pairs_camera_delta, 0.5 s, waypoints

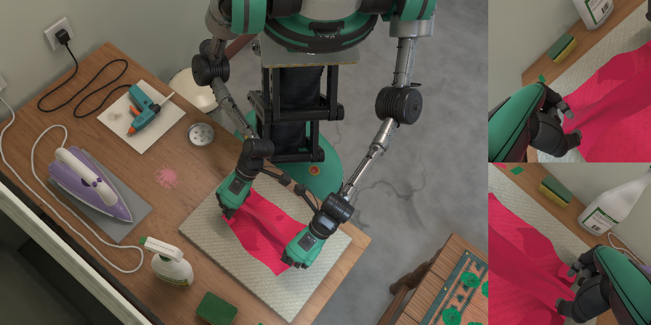R -24 132 1298, -5 44 89, -59 71 -39, 23, tips 15 20 124, 15 74 125, 6 43 74, -10 40 66, -21 39 59. L 132 251 1248, -5 44 90, 70 -62 35, 9, tips 16 -29 123, 16 -64 124, 6 -43 71, -10 -40 63, -21 -39 56. Camera 1260, 5 -44 -90

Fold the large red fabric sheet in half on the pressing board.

R: position x=+1 y=-3 z=-7 rotation rx=+0.0 ry=-0.2 rz=+0.1 grip=+1 thumb thumb_x=+0 thumb_y=-1 thumb_z=+0 index index_x=+0 index_y=+0 index_z=+0 middle middle_x=+0 middle_y=+0 middle_z=+0 ring ring_x=+0 ring_y=+0 ring_z=-1 little little_x=+0 little_y=+0 little_z=+0 | L: position x=+1 y=-4 z=-7 rotation rx=-0.1 ry=+0.1 rz=-0.1 grip=+14 thumb thumb_x=-1 thumb_y=+9 thumb_z=+1 index index_x=-1 index_y=-9 index_z=+1 middle middle_x=+0 middle_y=+0 middle_z=+1 ring ring_x=+0 ring_y=+0 ring_z=+1 little little_x=+0 little_y=+0 little_z=+0
